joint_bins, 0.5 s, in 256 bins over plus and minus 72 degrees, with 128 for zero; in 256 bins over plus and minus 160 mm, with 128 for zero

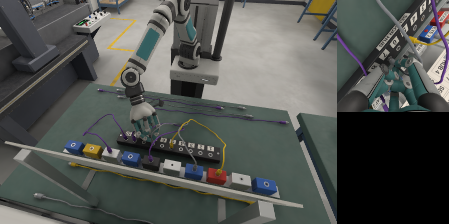R joints 18 26 95 52 46 -50, 718 -64 60, 51 43 -74, 85 -15 50, 24, tips 0 23 110, 13 2 144, -16 -18 81, -1 13 144, -23 -7 146. Torso joints 510. Base. Camera 1047 88 619, -65 -15 -75, -22 97 0

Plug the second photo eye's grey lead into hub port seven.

127 128 125 126 129 132 30 128 128 128 128 128 128 128 128 128 128 128 128 128 128 128 128 128 128 128
